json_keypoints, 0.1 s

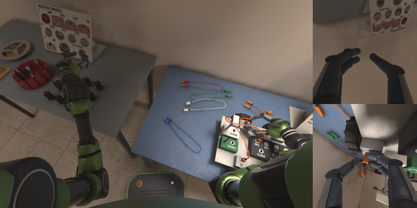R 389 -492 931, 54 53 -65, -83 45 -33, 18, tips 0 -19 145, 12 14 145, -12 19 147. L 648 342 1155, 96 -3 -27, 14 90 40, 21, tips 0 20 145, 12 -18 146, -12 -19 147. Base. Head -1 60. Camera 99 -3 1647, 50 -1 -87, -3 -100 0
{"right": {"points": [324.2, -555.1, 1009.9, 405.4, -500.6, 937.8, 373.5, -483.4, 925.1], "thumb": [0.0, -18.7, 145.0], "index": [11.5, 14.2, 145.5], "middle": [-11.5, 19.5, 146.6]}, "left": {"points": [532.0, 345.3, 1187.1, 650.5, 360.3, 1163.2, 644.7, 323.0, 1146.6], "thumb": [0.0, 19.7, 145.4], "index": [11.5, -18.3, 146.4], "middle": [-11.5, -18.9, 146.6]}, "base": [0.0, 0.0, 0.000], "head": [-0.026, 1.047]}

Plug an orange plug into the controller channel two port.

{"right": {"points": [323.6, -556.0, 1012.2, 405.6, -502.0, 940.4, 372.2, -484.0, 927.1], "thumb": [0.0, -19.5, 145.4], "index": [11.5, 17.5, 146.5], "middle": [-11.5, 18.6, 146.9]}, "left": {"points": [532.1, 345.3, 1187.0, 650.6, 360.1, 1162.9, 644.8, 323.1, 1146.5], "thumb": [0.0, 18.9, 145.6], "index": [11.5, -17.7, 146.3], "middle": [-11.5, -18.6, 146.5]}, "base": [-0.1, 0.0, 0.000]}
